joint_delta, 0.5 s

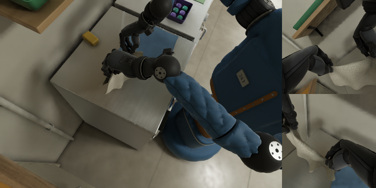R joints 114 60 -101 113 71 -81 101, 543 -303 1039, 3 29 -96, 74 -65 -18, 0, tips 18 42 122, 25 60 125, 6 58 124, -13 52 121. L joints 102 -7 -86 58 -115 44 -149, 639 -199 1106, 29 -21 -93, -66 66 -35, 0, tips 16 -37 125, 24 -55 126, 6 -53 126, -13 -48 121. Torso joints 339. Camera 694 107 1618, -21 -34 -92, -94 32 9

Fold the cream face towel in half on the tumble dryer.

R488477485514458478532499t503526487i498478491m500491496r500500500 L474508490497506489488499t506461481i498523489m500513492r500499500
